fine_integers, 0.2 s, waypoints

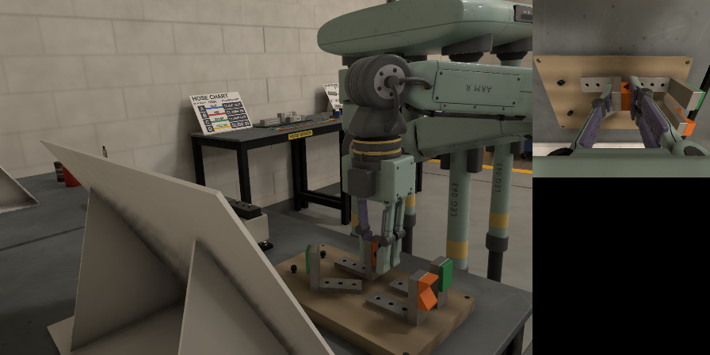R 501 209 60, 0 0 -100, -4 100 0, 23. Base. Camera 934 523 315, -59 -77 -24, -78 62 -7
50061,20880,6032,685,-31388,-2,2324,0,0,0

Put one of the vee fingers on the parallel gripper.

50071,20889,7323,709,-31432,3,1098,-38,42,1
